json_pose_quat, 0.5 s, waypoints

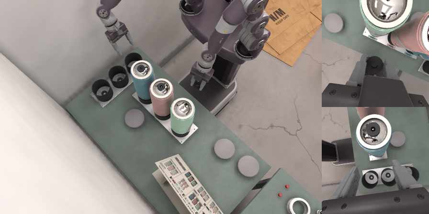R 480 -245 437, 0 42 -91, 100 1 0, 72. L 358 139 387, 27 7 -96, 24 -97 0, 38. Base. Camera 838 442 1574, -22 -27 -94, -72 70 -4
{"right": {"position": [0.480, -0.245, 0.437], "rotation": [0.154, -0.685, -0.695, -0.153], "gripper": 0.072}, "left": {"position": [0.358, 0.139, 0.387], "rotation": [0.017, -0.983, -0.120, -0.141], "gripper": 0.038}, "base": [0.000, 0.000, 0.000]}

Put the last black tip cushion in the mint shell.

{"right": {"position": [0.480, -0.244, 0.437], "rotation": [0.153, -0.685, -0.696, -0.154]}, "left": {"position": [0.436, 0.155, 0.435], "rotation": [0.001, -0.990, -0.014, -0.139], "gripper": 0.029}}
